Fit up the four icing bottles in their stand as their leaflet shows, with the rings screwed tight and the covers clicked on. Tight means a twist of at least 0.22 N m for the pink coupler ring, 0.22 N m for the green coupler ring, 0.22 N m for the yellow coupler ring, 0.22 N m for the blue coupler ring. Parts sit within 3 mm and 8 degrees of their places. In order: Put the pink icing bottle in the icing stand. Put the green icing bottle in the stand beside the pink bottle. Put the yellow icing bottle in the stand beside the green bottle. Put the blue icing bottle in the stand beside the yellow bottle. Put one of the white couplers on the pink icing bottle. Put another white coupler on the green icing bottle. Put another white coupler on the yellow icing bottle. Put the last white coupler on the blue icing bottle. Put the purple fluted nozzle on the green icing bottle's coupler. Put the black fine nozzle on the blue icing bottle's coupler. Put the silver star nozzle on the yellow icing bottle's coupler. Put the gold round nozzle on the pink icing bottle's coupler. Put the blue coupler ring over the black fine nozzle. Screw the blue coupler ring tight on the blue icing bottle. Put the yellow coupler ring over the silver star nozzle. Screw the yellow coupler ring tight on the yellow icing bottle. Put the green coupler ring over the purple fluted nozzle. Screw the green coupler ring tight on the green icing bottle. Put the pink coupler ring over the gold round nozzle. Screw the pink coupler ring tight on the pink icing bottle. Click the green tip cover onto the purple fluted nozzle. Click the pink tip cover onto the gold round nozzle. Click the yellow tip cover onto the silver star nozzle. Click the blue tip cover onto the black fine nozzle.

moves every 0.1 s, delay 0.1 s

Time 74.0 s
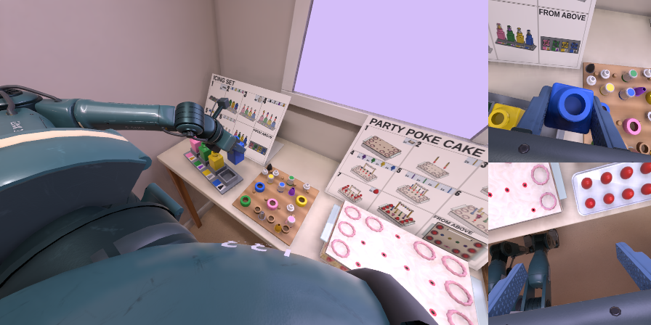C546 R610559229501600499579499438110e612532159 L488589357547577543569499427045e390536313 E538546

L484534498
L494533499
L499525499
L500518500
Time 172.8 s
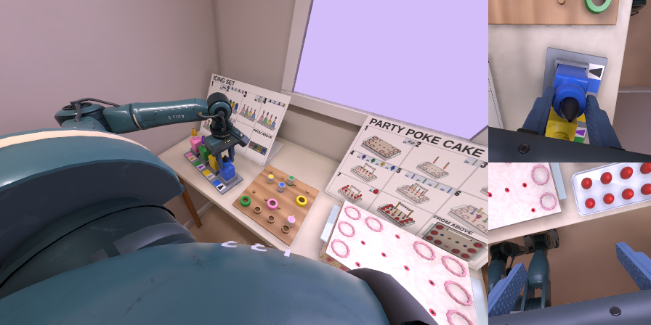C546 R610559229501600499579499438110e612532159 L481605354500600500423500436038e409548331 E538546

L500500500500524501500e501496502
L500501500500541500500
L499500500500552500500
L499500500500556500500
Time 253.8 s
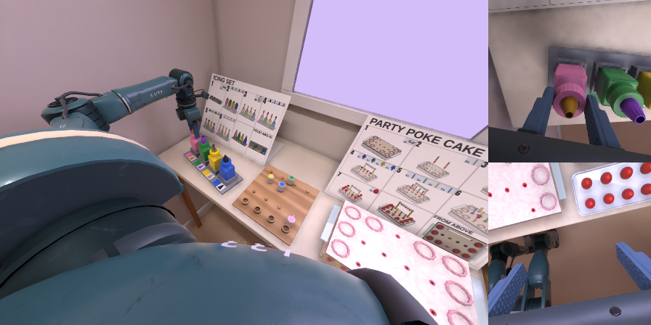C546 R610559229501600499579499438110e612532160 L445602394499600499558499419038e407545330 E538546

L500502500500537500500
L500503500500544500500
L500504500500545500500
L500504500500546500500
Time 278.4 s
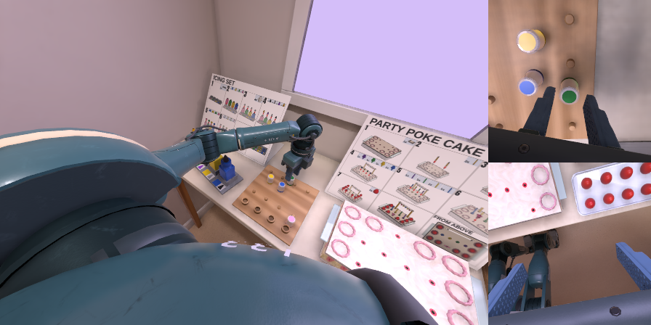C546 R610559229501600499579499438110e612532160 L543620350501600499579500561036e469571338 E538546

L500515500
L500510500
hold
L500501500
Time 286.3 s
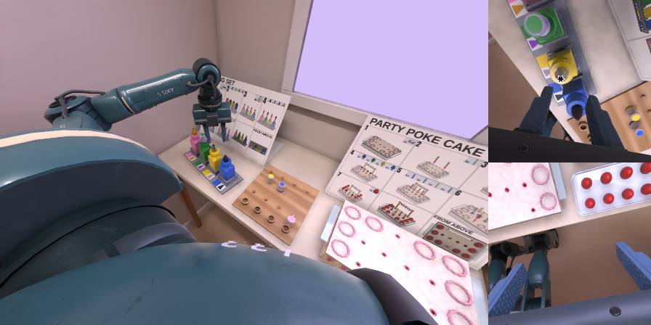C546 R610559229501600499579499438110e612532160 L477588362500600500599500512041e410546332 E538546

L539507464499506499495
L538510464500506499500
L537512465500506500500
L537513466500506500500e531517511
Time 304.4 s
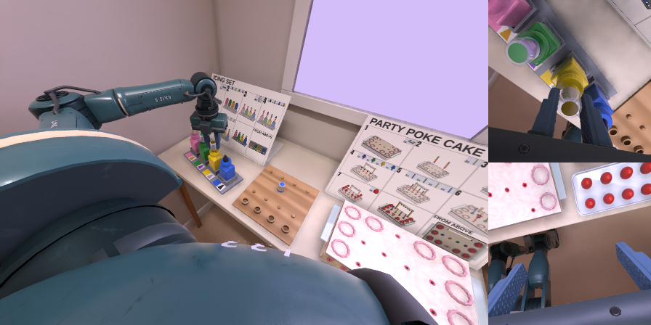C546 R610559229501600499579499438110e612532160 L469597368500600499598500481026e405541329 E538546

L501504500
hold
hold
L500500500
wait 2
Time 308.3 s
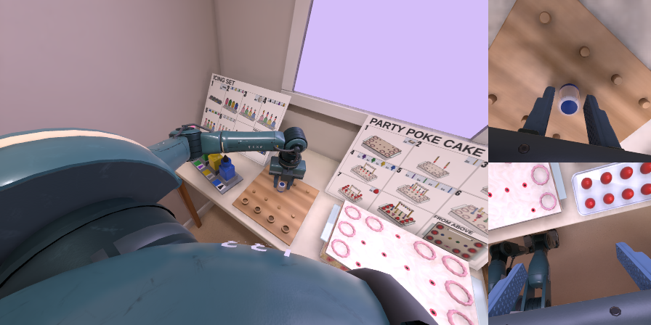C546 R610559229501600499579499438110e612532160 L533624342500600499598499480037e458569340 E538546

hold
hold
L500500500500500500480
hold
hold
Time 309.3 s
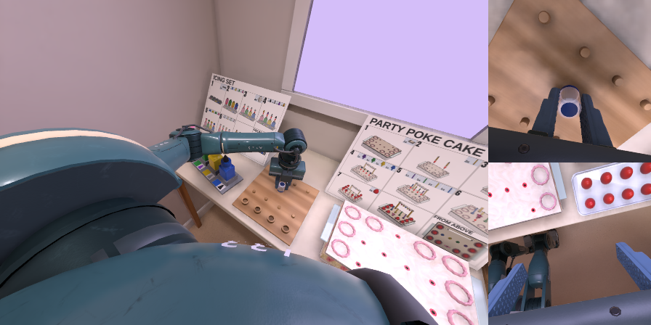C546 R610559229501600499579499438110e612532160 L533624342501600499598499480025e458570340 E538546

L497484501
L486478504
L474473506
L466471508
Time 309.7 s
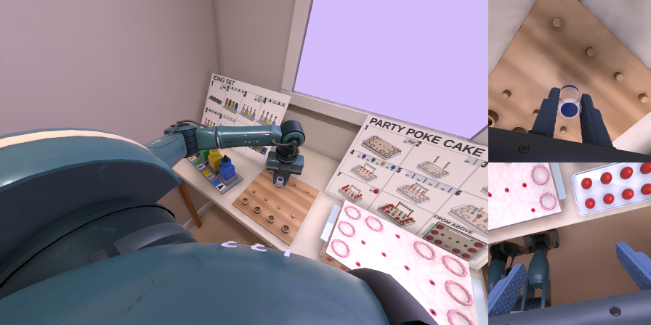C546 R610559229501600499579499438110e612532160 L527615344501600499598499480025e451565342 E538546

L461471508
L460471509
L460471510
L461472510
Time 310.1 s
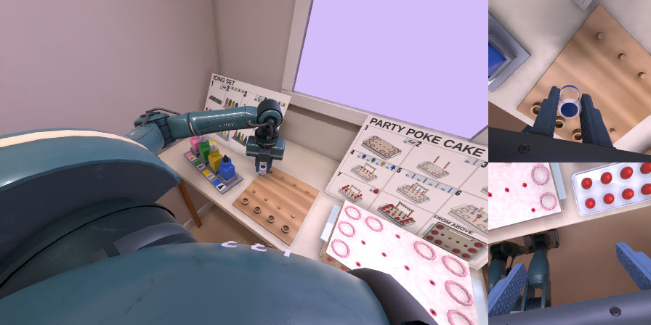C546 R610559229501600499579499438110e612532160 L509602348501600499598499480025e435557342 E538546

L461473510
L461472509
L462471509
L462474509
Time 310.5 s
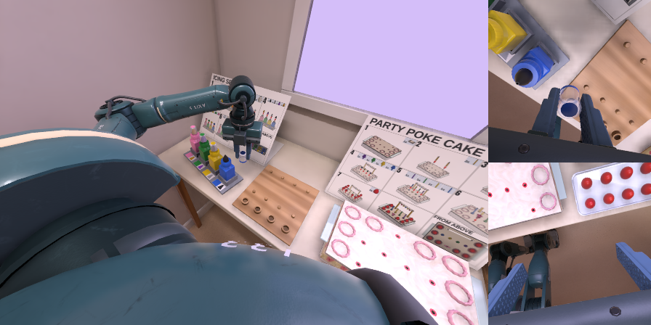C546 R610559229501600499579499438110e612532160 L492590352501600499598499480025e419548338 E538546

L466480509
L478495506
L490509503
L497514501
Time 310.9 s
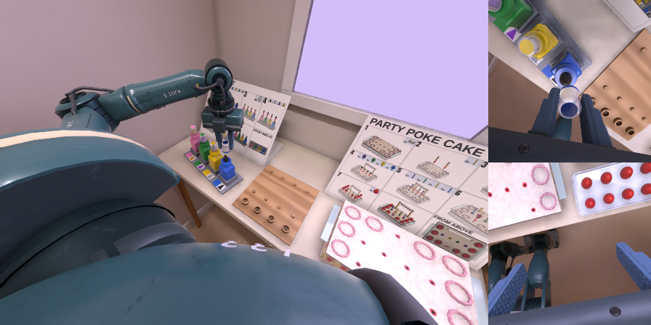C546 R610559229501600499579499438110e612532160 L482587354501600499598499480025e411544333 E538546

L500512500
L500507499
hold
hold
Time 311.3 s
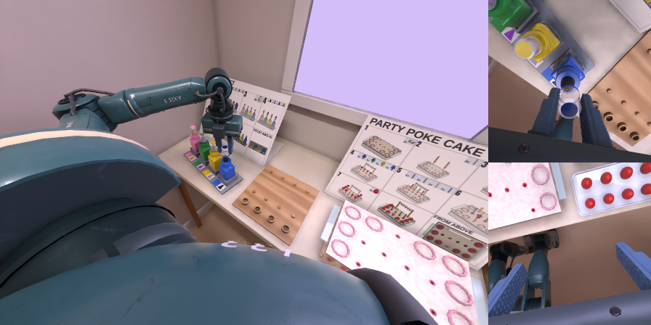C546 R610559229501600499579499438110e612532160 L482590354501600499598499480025e410544333 E538546

hold
L500501501
L499503503
L498504503
L498504502
L499505501
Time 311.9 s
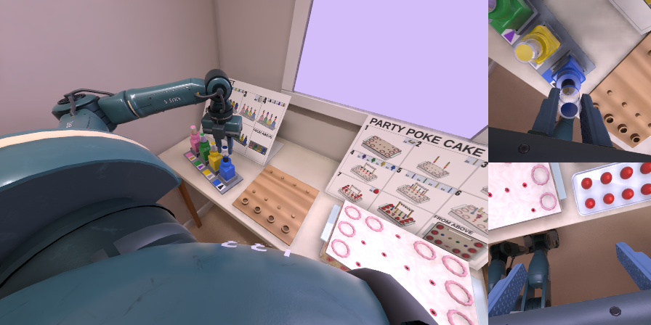C546 R610559229501600499579499438110e612532160 L481591355501600499598499480025e410544332 E538546

L500506500
L500506500501502500500
L500505500501509500500
L500505500500516500500
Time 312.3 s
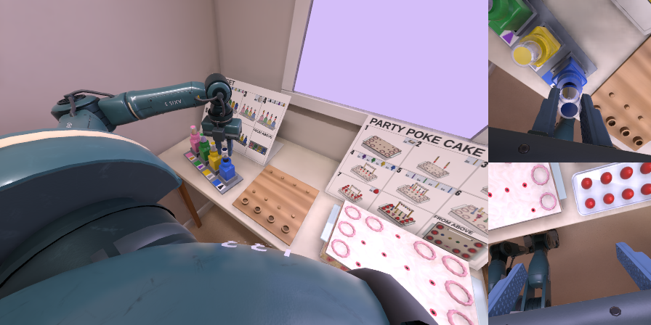C546 R610559229501600499579499438110e612532160 L481594355500600500597499477025e409544332 E538546

L500504500500518500500
L501504500500518500500
L501504500500518500500
L500504500500515500500
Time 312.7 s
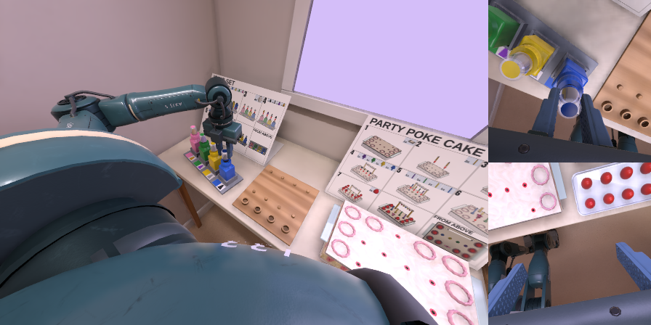C546 R610559229501600499579499438110e612532160 L481595355500600499587499452025e410545332 E538546

L500506501500509500500
L500507501
L500504500
L500504500
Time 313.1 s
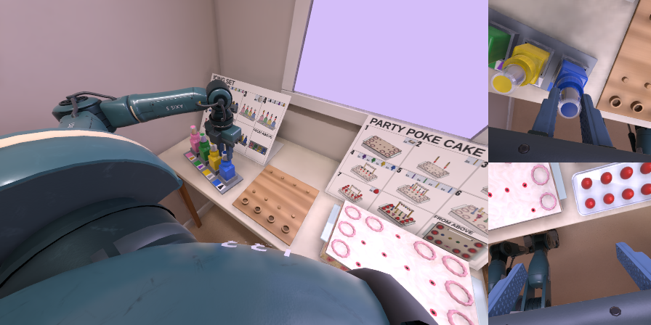C546 R610559229501600499579499438110e612532160 L481597355500600499581499442025e410545332 E538546

hold
hold
L500500501
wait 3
L500501500500500500515
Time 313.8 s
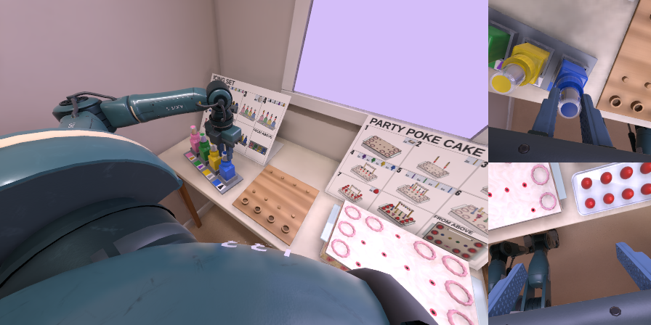C546 R610559229501600499579499438110e612532160 L481597355500600499581499442025e410545332 E538546

L500501500500500500513
L500500500
hold
L500499500
L500493500
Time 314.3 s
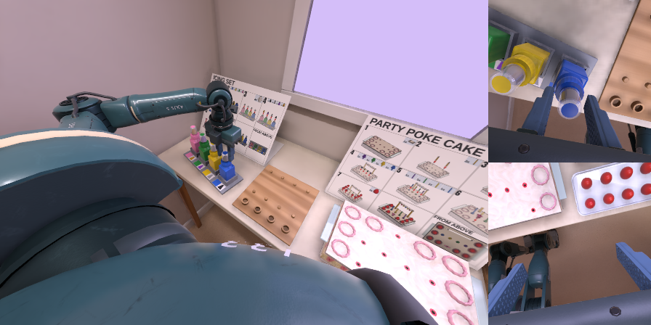C546 R610559229501600499579499438110e612532160 L481597355500600499581499442038e410545332 E538546

L500485500
L500474499
L499464497
L498463492
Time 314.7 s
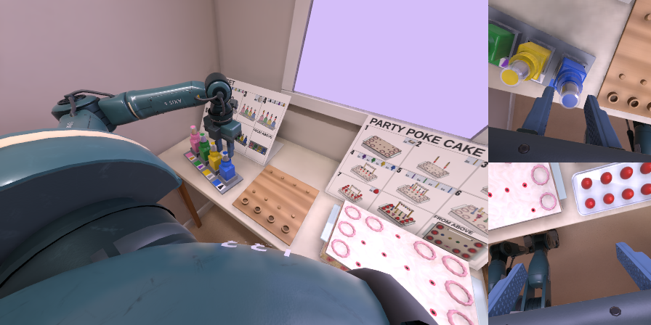C546 R610559229501600499579499438110e612532160 L481589355500600499581499442038e410543333 E538546

L496466488
L496475490
L497483493
L499492496
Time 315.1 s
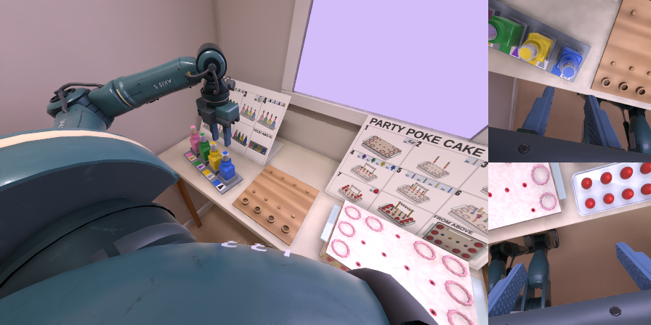C546 R610559229501600499579499438110e612532160 L480575351500600499581499442038e410541333 E538546

L500498499
hold
hold
hold
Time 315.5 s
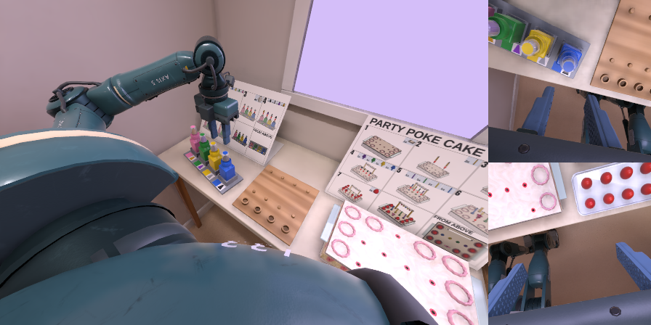C546 R610559229501600499579499438110e612532160 L480574350500600499581499442038e410541333 E538546

hold
hold
hold
hold
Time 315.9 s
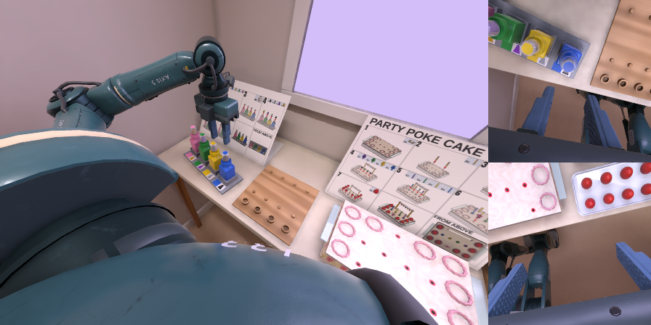C546 R610559229501600499579499438110e612532160 L480574350500600499581499442038e410541333 E538546

hold
hold
hold
hold
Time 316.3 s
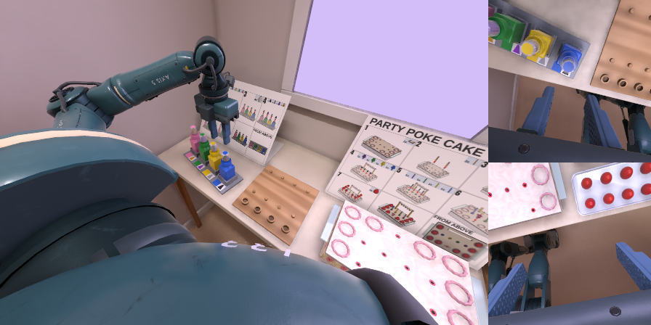C546 R610559229501600499579499438110e612532160 L480574350500600499581499442038e410541333 E538546

done
